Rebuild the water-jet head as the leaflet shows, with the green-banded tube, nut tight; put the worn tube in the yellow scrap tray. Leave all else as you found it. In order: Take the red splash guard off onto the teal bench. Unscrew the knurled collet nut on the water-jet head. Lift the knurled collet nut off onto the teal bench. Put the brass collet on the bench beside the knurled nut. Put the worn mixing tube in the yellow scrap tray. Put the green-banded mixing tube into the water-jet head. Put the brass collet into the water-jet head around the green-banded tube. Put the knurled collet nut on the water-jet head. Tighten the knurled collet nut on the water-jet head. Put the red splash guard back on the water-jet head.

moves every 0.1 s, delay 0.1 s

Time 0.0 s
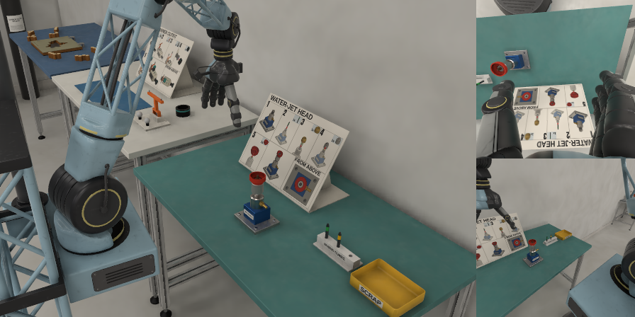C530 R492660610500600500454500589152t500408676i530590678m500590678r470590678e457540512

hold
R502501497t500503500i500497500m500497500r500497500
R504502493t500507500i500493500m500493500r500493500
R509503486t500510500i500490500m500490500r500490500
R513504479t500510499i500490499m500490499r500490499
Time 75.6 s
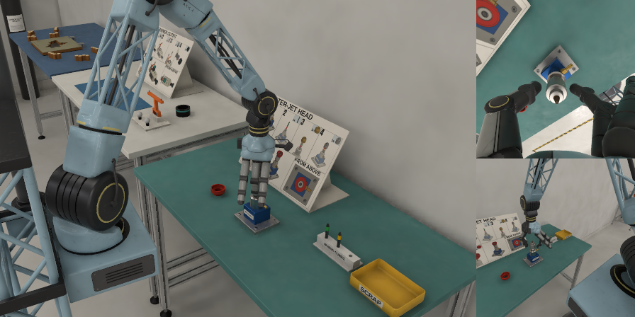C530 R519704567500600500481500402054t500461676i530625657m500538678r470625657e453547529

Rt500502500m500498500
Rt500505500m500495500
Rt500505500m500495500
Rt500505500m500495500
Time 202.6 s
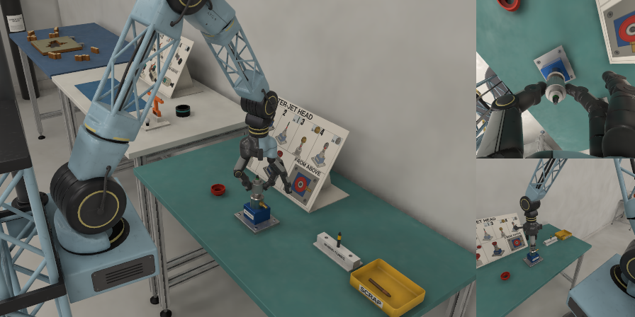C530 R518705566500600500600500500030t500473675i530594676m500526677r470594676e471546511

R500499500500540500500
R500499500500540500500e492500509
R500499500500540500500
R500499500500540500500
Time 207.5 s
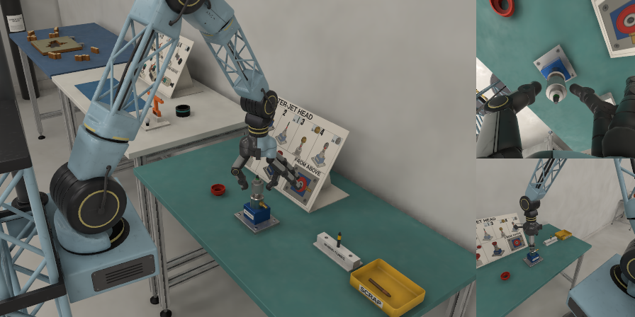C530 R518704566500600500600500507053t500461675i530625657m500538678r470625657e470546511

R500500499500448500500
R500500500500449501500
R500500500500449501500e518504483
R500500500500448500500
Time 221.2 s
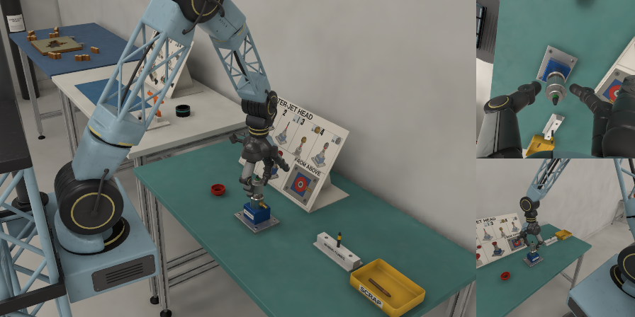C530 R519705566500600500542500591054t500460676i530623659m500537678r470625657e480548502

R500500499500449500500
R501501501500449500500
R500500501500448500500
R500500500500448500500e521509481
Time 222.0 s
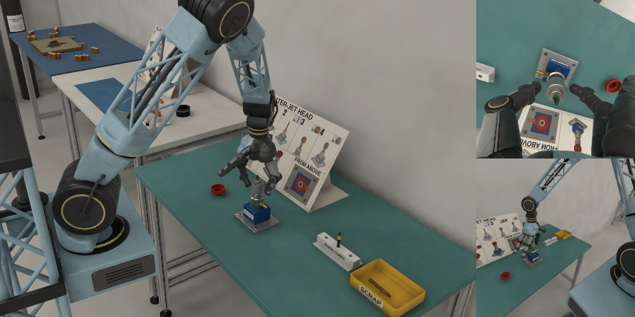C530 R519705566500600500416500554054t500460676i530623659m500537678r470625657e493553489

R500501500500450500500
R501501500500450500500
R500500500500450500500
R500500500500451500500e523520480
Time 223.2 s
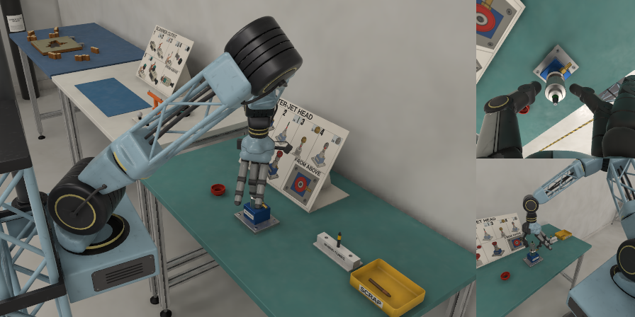C530 R518705566500600500477500403054t500460676i530623659m500537678r470625657e515573469

hold
hold
Rt500502500i500502498m500498500
Rt500505500m500495500
hold
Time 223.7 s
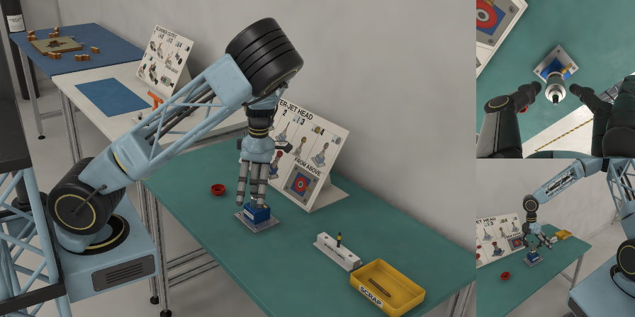C530 R518705566500600500479500402050t500462676i530622659m500536678r470625657e516573469

Rt500505500m500496500
Rt500505500m500496500
Rt500505500m500496500
Rt500505500m500496500
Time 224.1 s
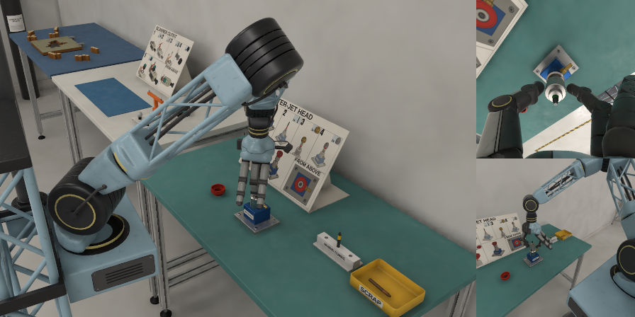C530 R518705566500600500479500402039t500468676i530622659m500530678r470625657e516573469

Rt500505500m500496500
Rt500505500m500496500
Rt500499500m500500501
Rt500510497i500501499m500485495r500498502
Rt500521492i500497502m500469487r500494505
Rt500528489i500493505m500460481r500491508
Rt500527489i500492506m500462482r500492506
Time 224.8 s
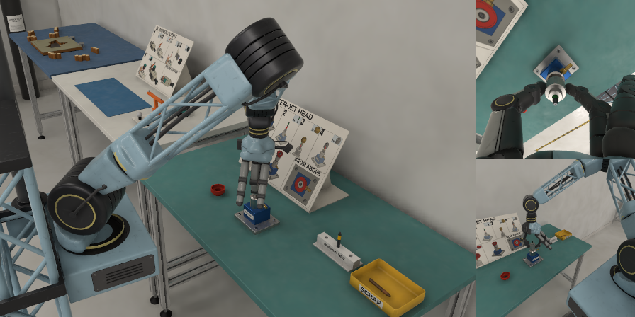C530 R518705566500600500479500402030t500472675i530618663m500526677r470621661e516573469

Rt500527489i500495503m500461482r500492506
Ri500498501r500492506
Rr500492505
Ri500503498r500493505
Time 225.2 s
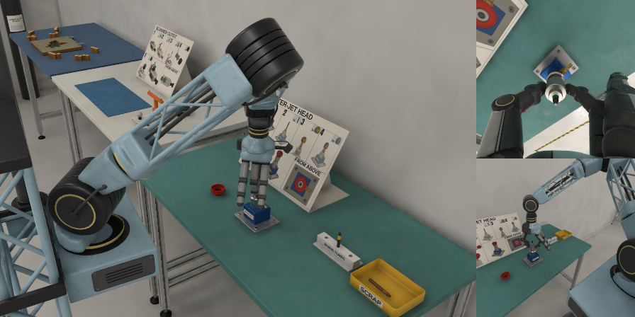C530 R518705566500600500479500402030t500472675i530605672m500526677r470611668e516573469

hold
R500500499500503500500r500496502
R500500499500507500500r500501499
R500500499500513500500i500503498r500502499
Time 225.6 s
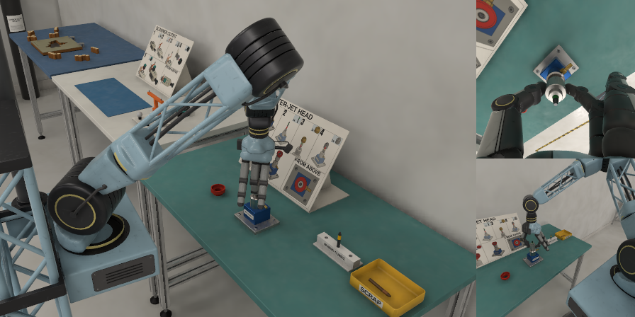C530 R518705566500600500476500403030t500472675i530605672m500525677r470604673e515573469

R499500499500518500500r500498501e495494504
R499500499500523500500r500497501
R499500500500525500500r500499500
R499500500500526500500r500498501
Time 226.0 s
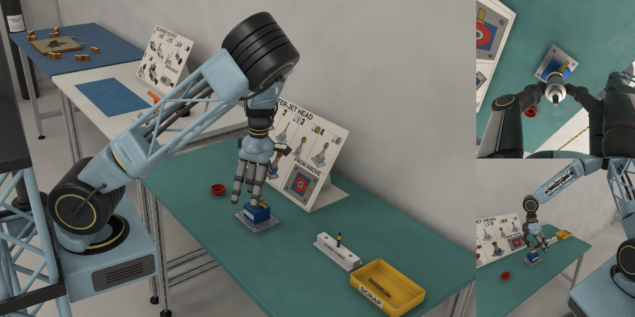C530 R518705566500600500450500413030t500472675i530605672m500525677r470603673e512569472

R499500499500526500500r500495502
R499500499500526500500
R499500499500526500500r500496502
R500500499500526500500r500496502
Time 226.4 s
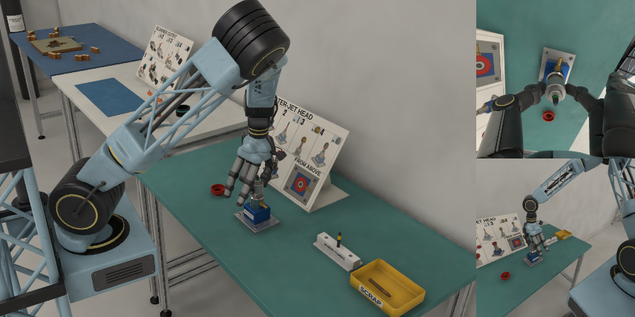C530 R518705566500600500425500434030t500472675i530605672m500525677r470599674e509566475

R499500499500526500500
R499500499500525500500
R499500499500523500500
R499500499499518500500
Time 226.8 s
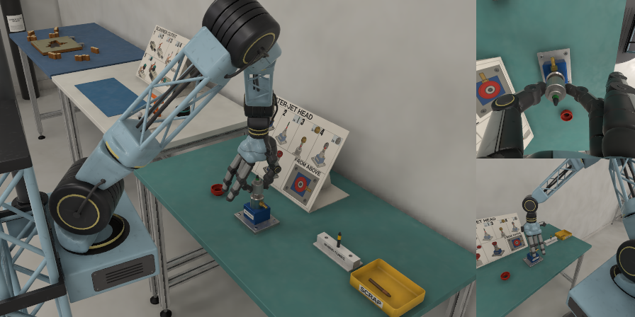C530 R518705567500600500405500469030t500472675i530605672m500525677r470595676e503561479

R500499499500513500500
R500499499500508500500
hold
hold
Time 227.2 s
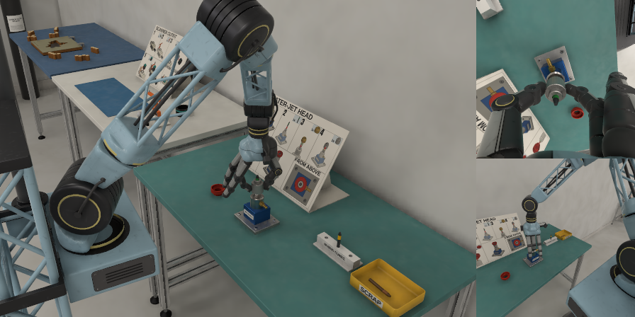C530 R518705567500600500401500483030t500472675i530605672m500526677r470595676e502559481

R500499499500504500500
R500499500500506500500
R500499500500509500500e499499500
R500500499500511500500
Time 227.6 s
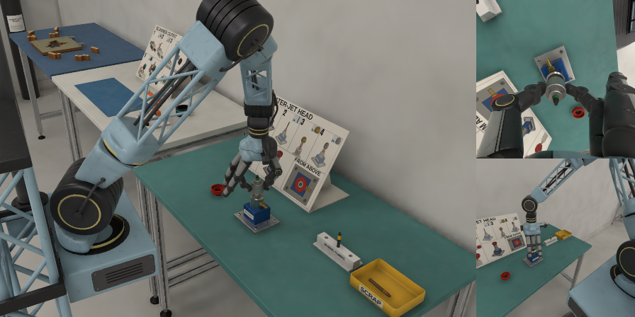C530 R518705567500600500401500486030t500472675i530605672m500526677r470595676e502559481

R500499499500511500500
R500499500500511500500
R500500500500509500500
R500500499500507500500
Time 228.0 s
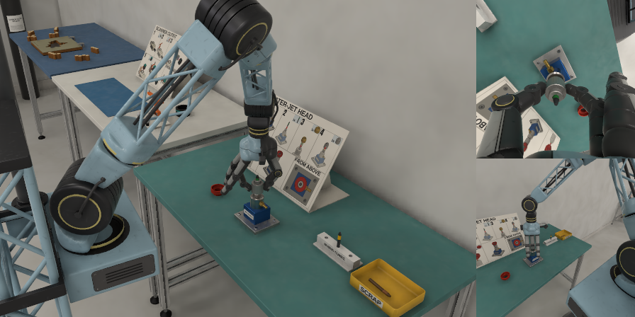C530 R519705567500600500400500500030t500472675i530605672m500526677r470595676e501559482

hold
hold
R500500499500504500500
R499500499500507500500
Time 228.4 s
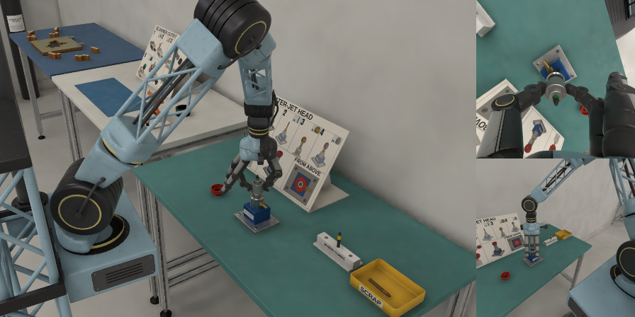C530 R519705566500600500400500502030t500472675i530605672m500526677r470595676e501559482

R499500499500510500500
R499500500500511500500
R499500502500511500500
R500499502500510500500
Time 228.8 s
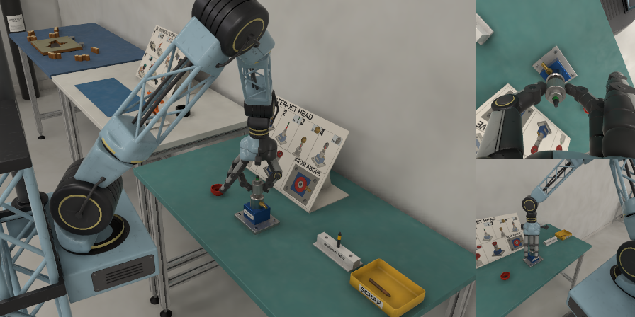C530 R518705566500600499401500512030t500472675i530605672m500526677r470595676e499558483

R500499503501508499500
R501500503501506499500
hold
hold
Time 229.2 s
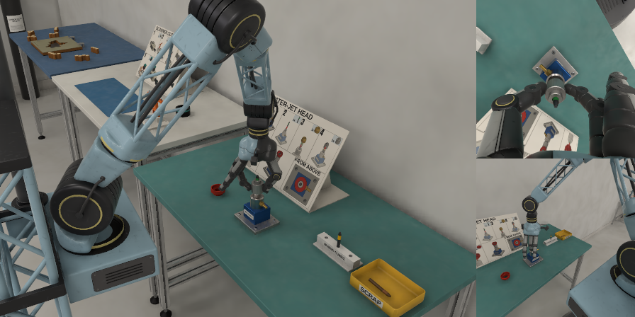C530 R518705566500600500403500523030t500473675i530605672m500526677r470595676e498556484

Rt500520493m500469488
Rt500507498i500501499m500489497
Rt500499500i500501500m500500501
Rm500501500
R500500502t500499500i500502499
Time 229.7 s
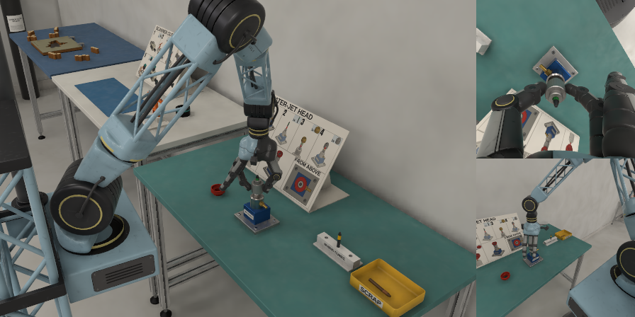C530 R518705566500600500403500524033t500471676i530604673m500528678r470595676e498556484

Ri500501500
Rt500497500i500501500m500502500r500502499
Rt500493500i500507496m500506500r500511494
Rt500492500i500512491m500507500r500517491
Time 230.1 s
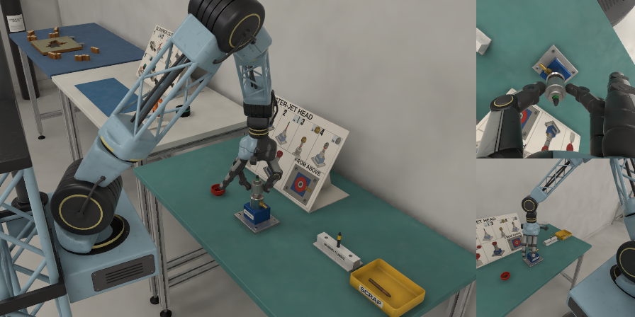C530 R518705566500600500403500524037t500469676i530605672m500529678r470596676e498556485

Rt500495500i500512491m500504500r500516490
Rt500498500i500508494r500515489
Rr500513490
Ri500505496r500510492
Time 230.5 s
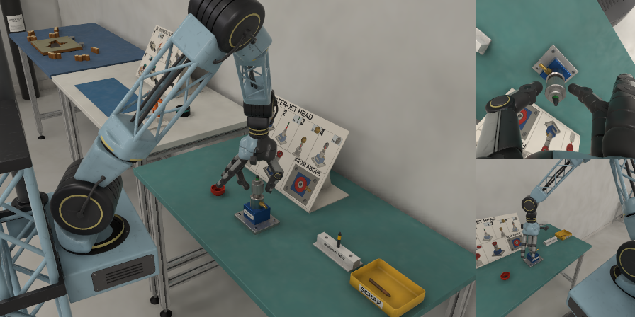C530 R518705566500600500403500524048t500463676i530616664m500534678r470619661e498556485

Ri500505496
Ri500505496r500502498
Ri500505495
Ri500504496
Ri500505496
Ri500505496
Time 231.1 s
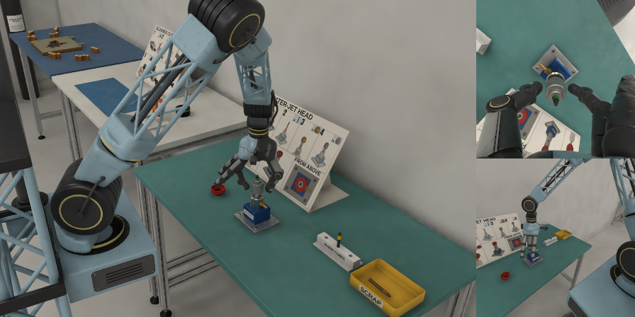C530 R518705566500600500403500524048t500463676i530620661m500534678r470624657e498556485

Rt500502500m500498500
Rt500505500m500495500
Rm500495500
Rt500505500m500495500
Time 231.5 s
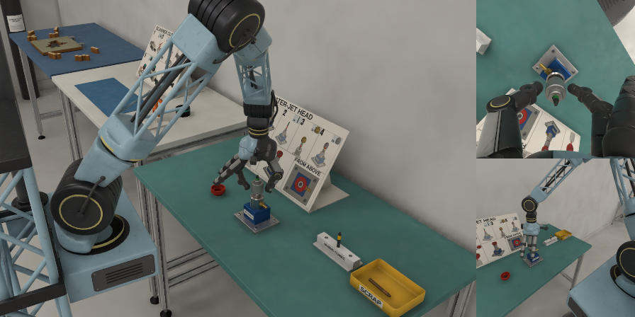C530 R518705566500600500403500524043t500465676i530624658m500531678r470624657e498556485

Rt500505500m500495500
Rt500505500m500495500
Rt500505500m500499500
Rt500504499i500501499m500492498r500499501
Rt500514495i500498502m500476491r500494505
Rt500524490i500494505m500462482r500493506
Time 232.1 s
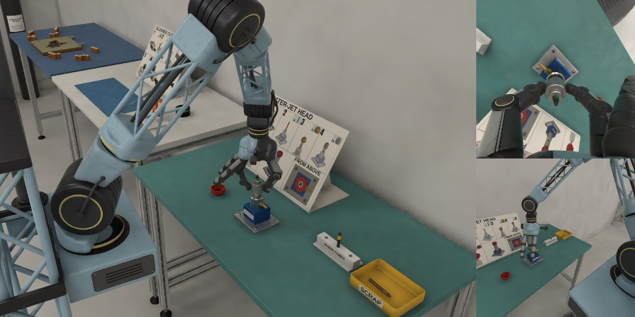C530 R519705566500600500403500524033t500471676i530623659m500527678r470624658e498556485

Rt500526489i500491507m500460480r500492506
Rt500527489i500491507m500459480r500492506
Ri500494504r500492506
Ri500498502r500492505
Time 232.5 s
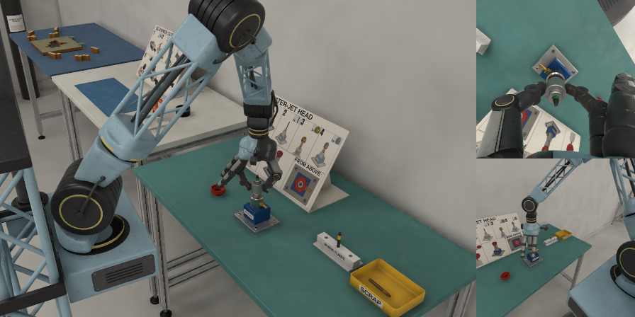C530 R518705566500600500403500524030t500472675i530610669m500526677r470614665e498556485

Rr500492505
Ri500501499r500492505
Ri500499501r500492505
Ri500496502r500492504
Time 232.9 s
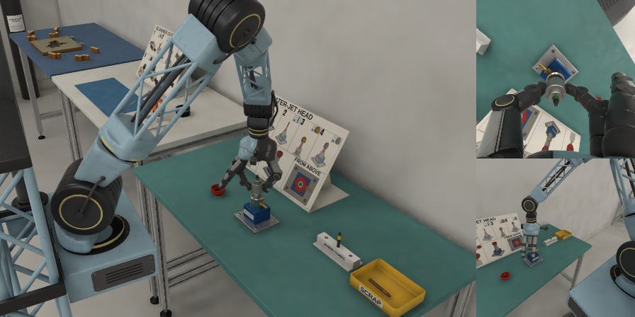C530 R518705566500600500403500524030t500472675i530608670m500526677r470604672e498556485

R500498500
Ri500498501r500496502
Ri500496502r500497501
hold
hold
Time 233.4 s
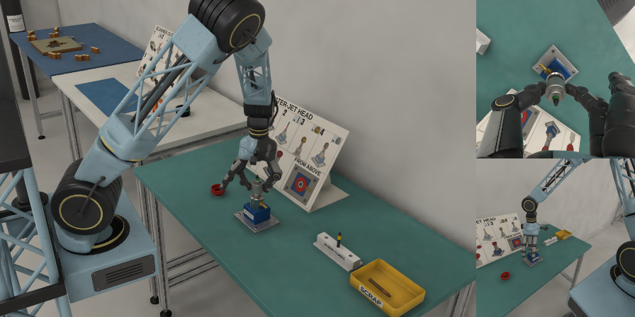C530 R518705566500600500403500524030t500472675i530603673m500526677r470595676e498556485

R500498500500502500500i500497502
R500498500500504500500
R500498500500505500500
R500498500500504500500i500500499
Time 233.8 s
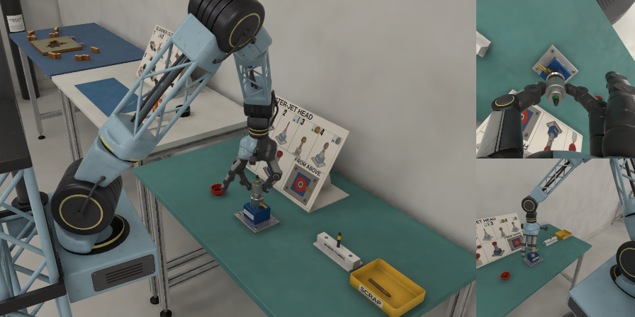C530 R519705566500600500404500528030t500472675i530599675m500526677r470595676e498556485

R500498500500503500500
Ri500500499
Ri500496502
hold
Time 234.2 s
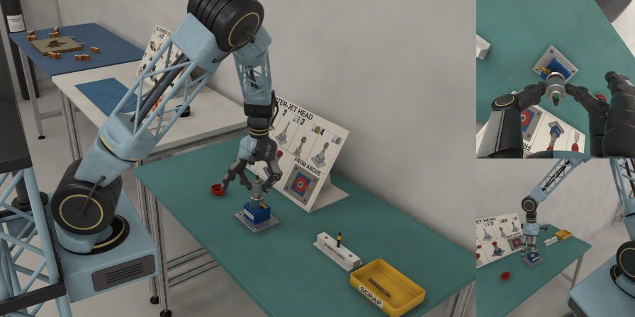C530 R519705566500600500405500530030t500472675i530598675m500525677r470595676e497556485

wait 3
R500497499
hold
hold
R500497500500502500500
R500498500500504500500
